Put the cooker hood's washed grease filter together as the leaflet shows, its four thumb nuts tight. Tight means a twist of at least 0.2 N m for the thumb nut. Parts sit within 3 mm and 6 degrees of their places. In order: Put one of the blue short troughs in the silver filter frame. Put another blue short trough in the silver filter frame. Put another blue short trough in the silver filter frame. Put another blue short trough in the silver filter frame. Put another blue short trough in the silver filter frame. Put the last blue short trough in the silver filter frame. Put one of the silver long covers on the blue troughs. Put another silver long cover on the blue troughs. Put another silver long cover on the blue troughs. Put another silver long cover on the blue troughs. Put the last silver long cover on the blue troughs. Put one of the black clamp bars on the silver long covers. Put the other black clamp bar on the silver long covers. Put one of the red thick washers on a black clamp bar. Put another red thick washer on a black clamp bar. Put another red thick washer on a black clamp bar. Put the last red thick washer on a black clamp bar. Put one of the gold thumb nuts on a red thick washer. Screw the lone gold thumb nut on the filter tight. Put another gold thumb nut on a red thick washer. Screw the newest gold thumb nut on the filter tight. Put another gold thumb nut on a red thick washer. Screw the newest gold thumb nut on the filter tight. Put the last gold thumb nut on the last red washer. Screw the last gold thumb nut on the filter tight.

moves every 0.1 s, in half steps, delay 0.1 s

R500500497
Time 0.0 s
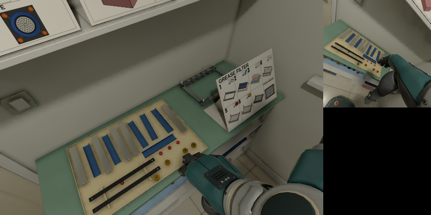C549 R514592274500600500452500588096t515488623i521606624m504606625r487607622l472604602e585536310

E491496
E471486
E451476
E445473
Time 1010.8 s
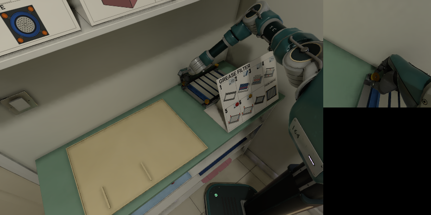C549 R522683462500600500451500587009t515529624i517562625m506544564r490541557l478541552e593575431

R502498496500510500500
R502498496500512500500
R502498496500512500500
R502498498500512500500t506530488r499501499
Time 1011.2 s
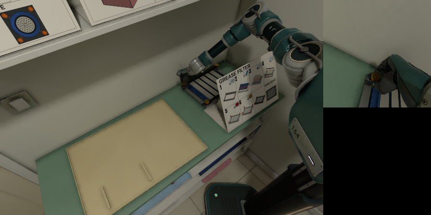C549 R522683462500600500457500590010t514529624i517563625m506545563r490542556l478542551e592576431

R502498498500512500500
R502498498500514500500
R502500498502514500500
R502500498502512500500t509530488
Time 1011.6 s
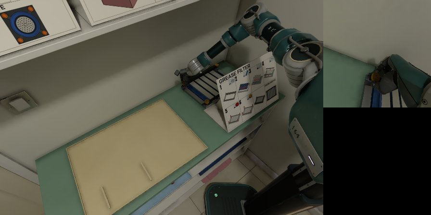C549 R522683462500600500466500594010t512529624i517562625m506545563r489543556l478542551e591576431

R502498498500512500500
R502498498500514500500
R502498498500514500500
R502498498500512500500t511530488
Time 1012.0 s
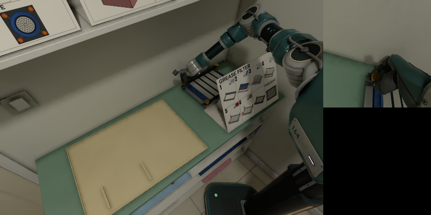C549 R522683462500600500474500597009t511529624i518562625m506545563r489543556l478542551e589577431

R502498498500512500500
R502498498500510500500t513530488
R502500498500508500500
R502500498500506500500t514530488
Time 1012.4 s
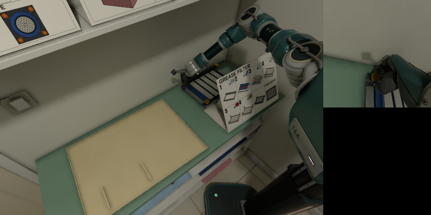C549 R522683462500600500481500598009t511529624i518562625m506545563r489543556l478542551e588578431

R502498498500506500500
Rt515531488
R502498496500506500500
R502498496500506500500t516531487
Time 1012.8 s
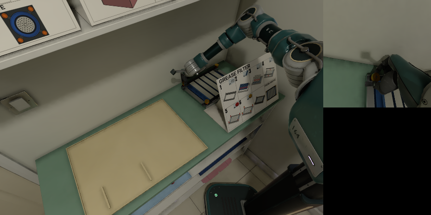C549 R522683462500600500484500599009t511529624i518562625m506545563r489543556l478542551e588578431

R502500498500506500500
R502498498500506500500
R502498498500506500500t517531487i503471487
R502500498500506500500
